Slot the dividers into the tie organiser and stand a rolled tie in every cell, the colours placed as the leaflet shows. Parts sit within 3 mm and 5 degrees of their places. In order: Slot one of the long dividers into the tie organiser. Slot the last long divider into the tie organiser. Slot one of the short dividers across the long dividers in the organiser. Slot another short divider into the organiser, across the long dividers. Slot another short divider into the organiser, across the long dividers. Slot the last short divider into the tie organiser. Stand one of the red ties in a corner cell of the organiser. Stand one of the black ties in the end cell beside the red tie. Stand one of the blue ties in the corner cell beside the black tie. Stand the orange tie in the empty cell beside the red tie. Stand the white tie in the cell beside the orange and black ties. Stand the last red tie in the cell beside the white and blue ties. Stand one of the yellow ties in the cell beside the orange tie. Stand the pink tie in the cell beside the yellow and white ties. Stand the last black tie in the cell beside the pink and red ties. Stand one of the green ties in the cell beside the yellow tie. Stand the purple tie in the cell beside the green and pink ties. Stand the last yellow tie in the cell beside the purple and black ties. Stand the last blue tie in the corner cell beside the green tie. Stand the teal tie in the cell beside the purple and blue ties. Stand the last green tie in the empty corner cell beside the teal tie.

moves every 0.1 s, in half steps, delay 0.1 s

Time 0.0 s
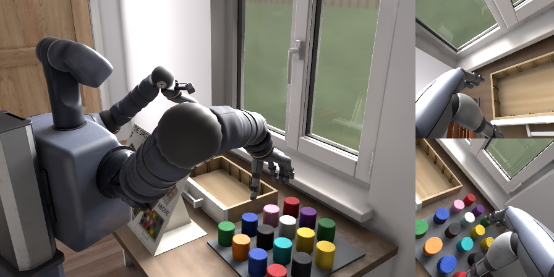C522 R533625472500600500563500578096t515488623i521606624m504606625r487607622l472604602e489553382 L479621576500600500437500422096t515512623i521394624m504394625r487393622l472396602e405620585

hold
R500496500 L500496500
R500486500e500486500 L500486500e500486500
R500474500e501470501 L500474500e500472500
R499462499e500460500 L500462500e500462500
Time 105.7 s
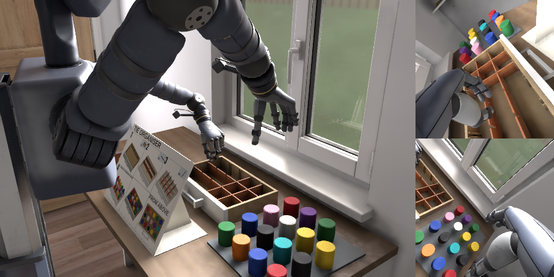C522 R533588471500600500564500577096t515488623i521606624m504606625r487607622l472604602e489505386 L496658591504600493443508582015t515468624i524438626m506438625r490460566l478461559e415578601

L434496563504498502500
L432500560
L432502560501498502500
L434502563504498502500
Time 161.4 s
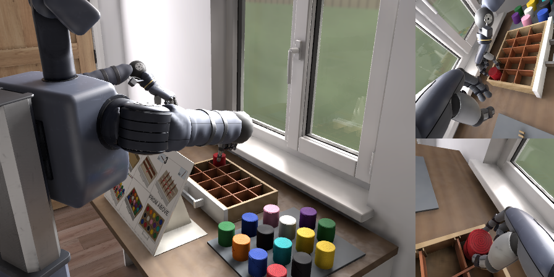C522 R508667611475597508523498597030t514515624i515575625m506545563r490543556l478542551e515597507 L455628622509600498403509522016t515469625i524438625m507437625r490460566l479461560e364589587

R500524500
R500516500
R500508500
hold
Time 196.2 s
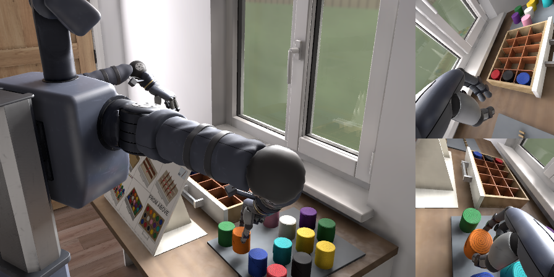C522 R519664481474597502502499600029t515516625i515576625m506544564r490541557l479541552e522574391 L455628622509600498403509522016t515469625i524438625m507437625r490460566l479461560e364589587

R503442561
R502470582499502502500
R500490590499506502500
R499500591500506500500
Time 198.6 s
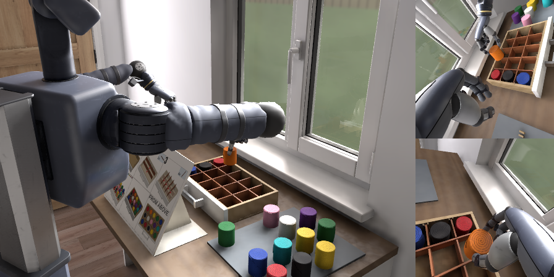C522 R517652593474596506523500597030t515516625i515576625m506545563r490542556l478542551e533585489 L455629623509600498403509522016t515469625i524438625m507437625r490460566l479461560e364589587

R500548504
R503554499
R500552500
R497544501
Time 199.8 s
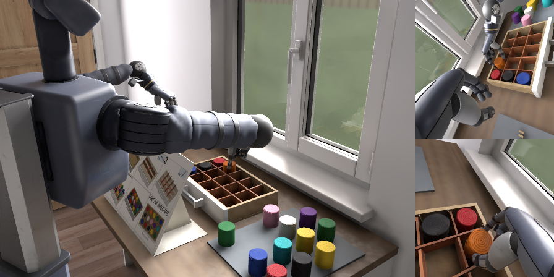C522 R517669596475597507523499597030t515516625i515576625m506545563r490542556l478542551e528595494 L455628622509600498403509522016t515469625i524438625m507437625r490460566l479461560e364589587

R500512500
R498512499
R498508499
R500504500
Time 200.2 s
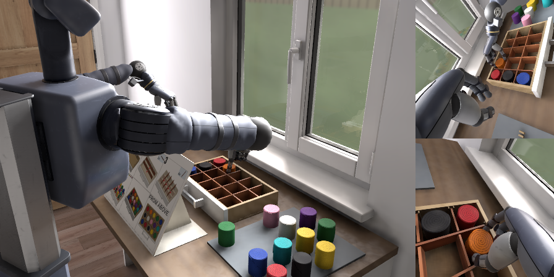C522 R517672596475597507523499597030t515516625i515576625m506545563r490542556l478542551e527597494 L455628622509600498403509522016t515469625i524438625m507437625r490460566l479461560e364589587

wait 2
Rt501506499i501494499
Rt500499500i500499500
Rt500498500i500501500
Rt500498500i500503500
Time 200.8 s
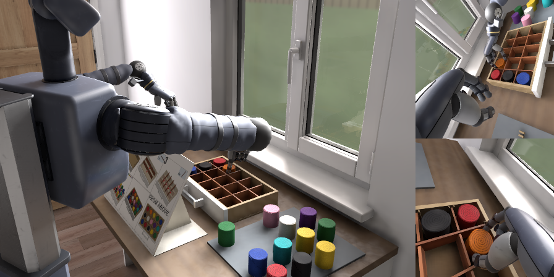C522 R517672596475597507523499597031t515515624i515576625m506545563r490542556l478542551e527598494 L455628622509600498403509522016t515469625i524438625m507437625r490460566l479461560e364589587

Rt500497500i500504500
Rt500496500i500506500m500499503r500499502l500499501
Rt500495500i500507500m500499507r501497503l501497503
Ri500507500m500498507r500499506l500499504
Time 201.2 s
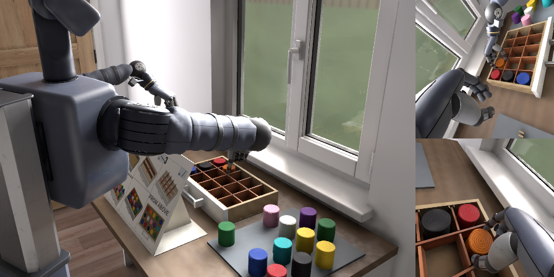C522 R517672596475597507523499597033t516513624i515578625m506544565r490541557l478541551e527598494 L455628622509600498403509522016t515469625i524438625m507437625r490460566l479461560e364589587

Rt499495500i499508500m500500506r500500504l500499503
Ri499509500m500500504r500500503l500501504
Rt498494500i499510500m500500503r500500502l501499504
Rm500500502r500500502l501499504
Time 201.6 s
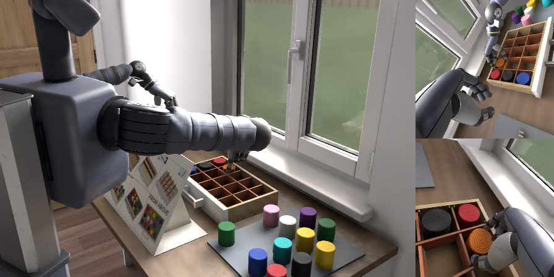C522 R517672596475597507523499597033t516513625i515578625m506543572r490540562l478540556e527598494 L455628622509600498403509522016t515469625i524438625m507437625r490460566l479461560e364589587

Rt498494500i500511500r500500502
Rt498493500i500512500r500500502
Rr500500502
Rt497492499i500513499
Ri500514499
Rt496492499i499515499
Rt496491499
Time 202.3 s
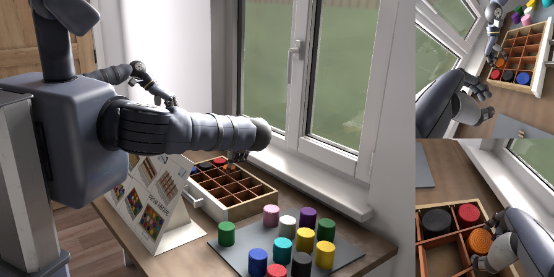C522 R517672596475597507523499597034t516512624i515579625m506543574r490540566l479539560e527598494 L455628622509600498403509522016t515469625i524438625m507437625r490460566l479461560e364589587

Rt496491500i500516499
Rt496491500i500517499
Rt495491500
Rt495490500i499518499
Ri500519499
Rt495489499
R503494504i500519498
R501484503t494488499i500520498
R502472505t494487499e507478499
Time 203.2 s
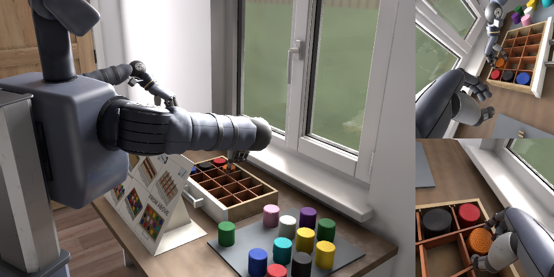C522 R516672596475597506523500597035t515512624i515581626m506543574r490540566l479539560e527597494 L455628622509600498403509522016t515469625i524438625m507437625r490460566l479461560e364589587

R503466504t497494500i499518498
R490464501500494500500t503506501i499498500
R467462498500484500500t504509501i500486501
R454466497500478500500i500485501
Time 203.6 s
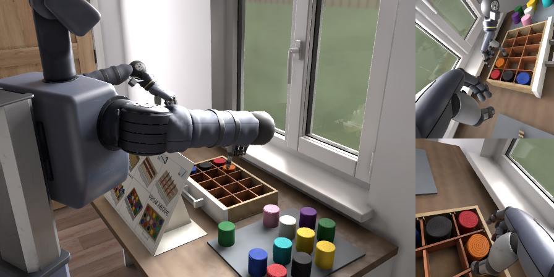C522 R515664596475597506520499598049t513505624i514595624m506543574r490540566l479539560e529593494 L455629623509600498403509522016t515469625i524438625m507437625r490460566l479461560e364589587

R447476496500474500500
R445488497500470500500t501502500
R445496497500470500500
R445500497499470502500
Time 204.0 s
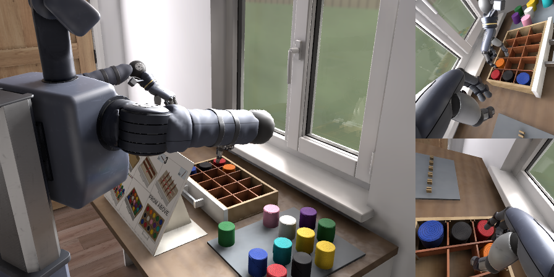C522 R503660595475597501499499600038t515510625i515584625m506543574r490540566l479539560e528592494 L455628622509600498403509522016t515469625i524438625m507437625r490460566l479461560e364589587

R447500496499470502500
R448500494500472500500
R447500496500472500500e484506516
R448498498502470501500e482506520
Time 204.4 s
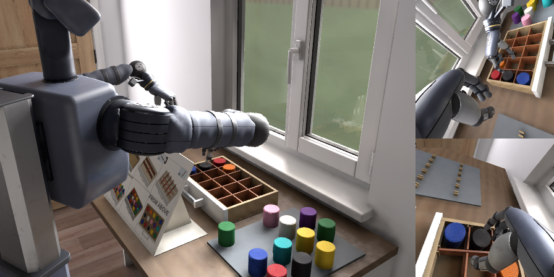C522 R491660594475597495477499597038t515511625i515584625m506543574r490540566l479539560e526595497 L455628622509600498403509522016t515469625i524438625m507437625r490460566l479461560e364589587

R448498498500470500500
R447508496500476500500
R446520495499484502500
R457530494499492502500
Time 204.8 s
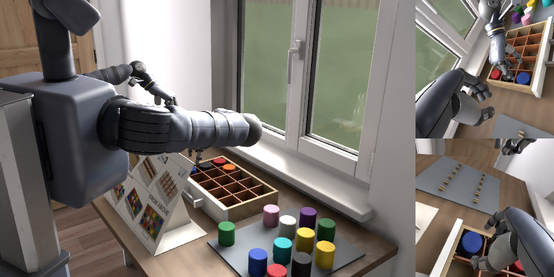C522 R480661593476597490458499591038t515511625i515584625m506543574r490540566l479539560e521597501 L455629622509600498403509522016t515469625i524438625m507437625r490460566l479461560e364589587

R479532497500496500500
R497526498
R500512500
hold
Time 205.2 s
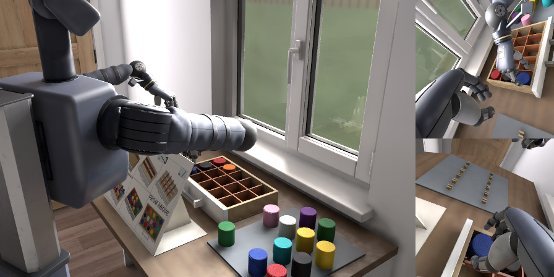C522 R476667593476597489455499590038t515511625i515584625m506543574r490540566l479539560e518601503 L455628622509600498403509522016t515469625i524438625m507437625r490460566l479461560e364589587

hold
R501500498
R501502498
R500508500
R500512500
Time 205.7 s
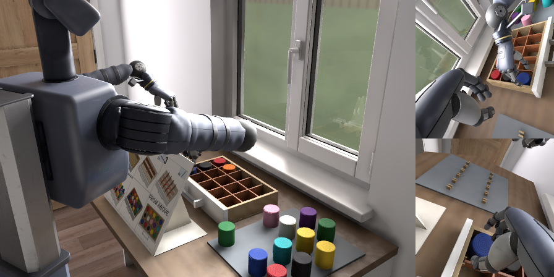C522 R476667592476597489456499590038t515511625i515584625m506543574r490540566l479539560e518601503 L455628622509600498403509522016t515469625i524438625m507437625r490460566l479461560e364589587

R498512499
R498508499
R498506499
R501504498
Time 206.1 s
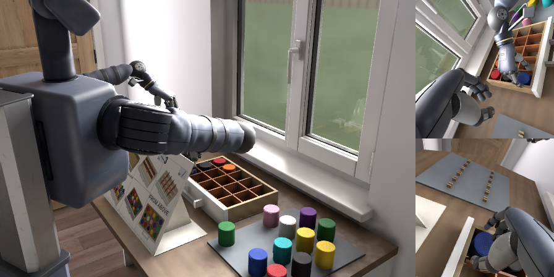C522 R475670592476597489456499590038t515511625i515584625m506543574r490540566l479539560e517603503 L455628622509600498403509522016t515469625i524438625m507437625r490460566l479461560e364589587

R502500497
R505500496i501499501
R505500496i501498501
R506500494i501496500
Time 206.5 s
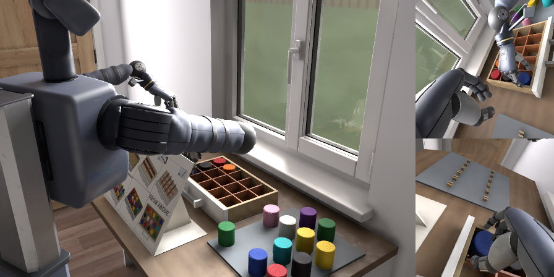C522 R476670592476597489456499590039t515511625i515586626m506543574r490540566l479539560e518603502 L455628622509600498403509522016t515469625i524438625m507437625r490460566l479461560e364589587

Ri500495500
R505500496i500493500
R506498494
Ri500491500
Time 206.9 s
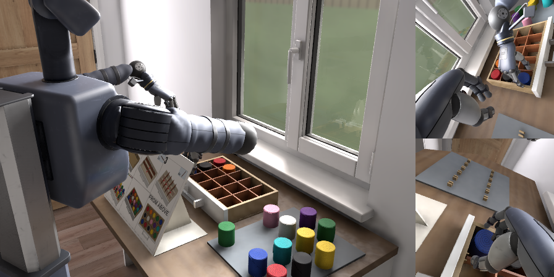C522 R476670591476597489455499590040t515511625i516588626m506543574r490540566l479539560e518603502 L455629623509600498403509522016t515469625i524438625m507437625r490460566l479461560e364589587

Ri500489499
Ri500488499
Ri500488499
Ri500488499
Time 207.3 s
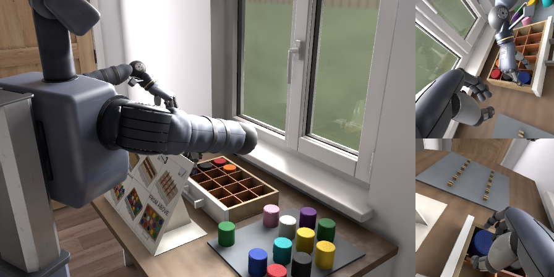C522 R477670591476597489455499590036t515511625i516581625m506543574r490540566l479539560e519603501 L455629623509600498403509522016t515469625i524438625m507437625r490460566l479461560e364589587

Ri499497500
Ri500505501
Ri500507501
R498500499
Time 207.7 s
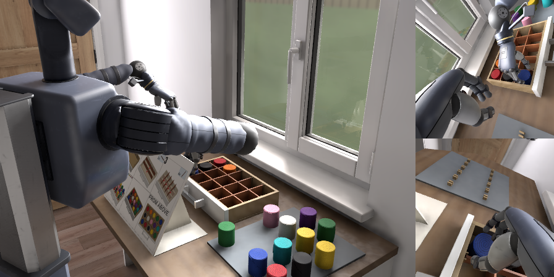C522 R477670591476597489456499590035t515511625i515579625m506543574r490540566l479539560e519603501 L455628622509600498403509522016t515469625i524438625m507437625r490460566l479461560e364589587

Ri500504500
Ri500504500
Ri500505500
hold
R500500500502502501500
R500500500507502504500i499506500
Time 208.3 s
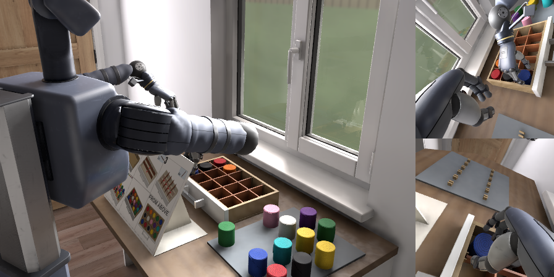C522 R477670591476597489456499590036t515511625i515580625m506543574r490540566l479539560e519603501 L455628622509600498403509522016t515469625i524438625m507437625r490460566l479461560e364589587

R502500501510502506500
R503498499512504507500i500499500e512506482
R504498500511504504500
R506500501
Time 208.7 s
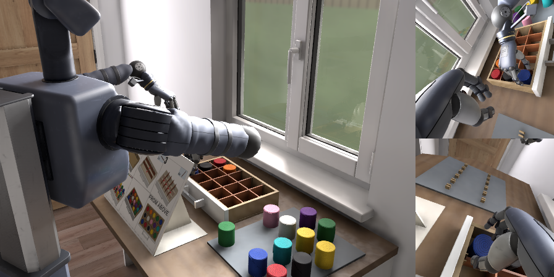C522 R477670591472596496458491590038t515511625i515585625m506543574r490540566l479539560e521605498 L455628622509600498403509522016t515469625i524438625m507437625r490460566l479461560e364589587

R507500504i500499500
R510500506i500499500
R511500504
R510502503
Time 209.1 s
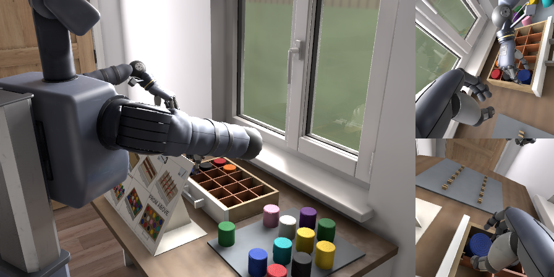C522 R479670592472596499459489590037t515511625i515583625m506543574r490540566l479539560e521605497 L455628622509600498403509522016t515469625i524438625m507437625r490460566l479461560e364589587

R505502503
R501500503
R501500503
R500500504
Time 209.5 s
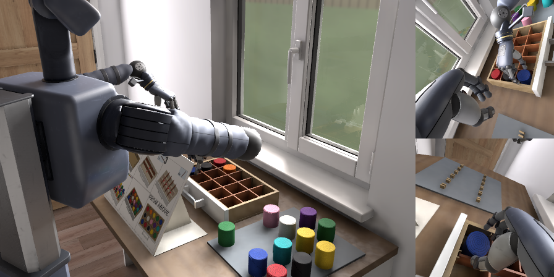C522 R480670593472596499459489590037t515511625i515583625m506543574r490540566l479539560e521606497 L455628622509600498403509522016t515469625i524438625m507437625r490460566l479461560e364589587

hold
R497500501
R499500502
R498500503
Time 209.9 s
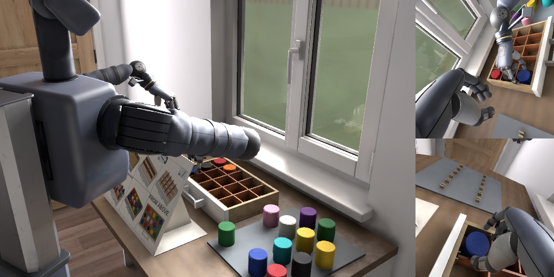C522 R480670593472596499459489590037t515511625i515583625m506543574r490540566l479539560e520606498 L455628622509600498403509522016t515469625i524438625m507437625r490460566l479461560e364589587

hold
R497500501
hold
hold
hold
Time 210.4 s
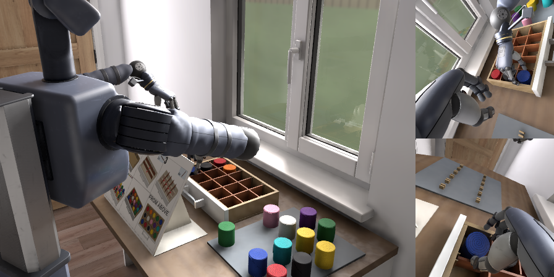C522 R480670594472596499459489590038t515511625i515583625m506543574r490540566l479539560e520606498 L455628622509600498403509522016t515469625i524438625m507437625r490460566l479461560e364589587

R501488498
R502474497
R502460497
R504452493
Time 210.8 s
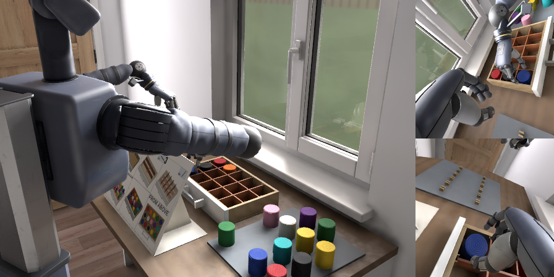C522 R480667593472596499459489590038t515511625i515583625m506543574r490540566l479539560e521604498 L455628622509600498403509522016t515469625i524438625m507437625r490460566l479461560e364589587

R525454472499502502500
R551462446497504501500e552470444
R564478430497510501500e556472428
R565494424497514501500e549480420
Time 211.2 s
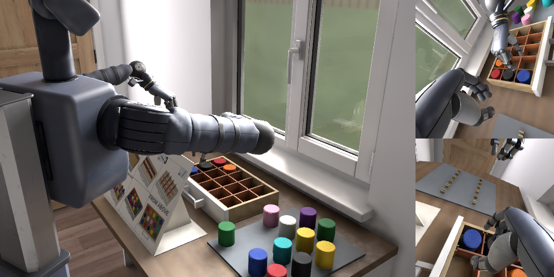C522 R487657585472596499461489591037t515511625i515583625m506543574r490540566l479539560e529598491 L455629623509600498403509522016t515469625i524438625m507437625r490460566l479461560e364589587

R564502423497516501500e542484416
R563502425497518501500e537484418
R562502427496518500500e531484416
R562500427496516500500e525482418
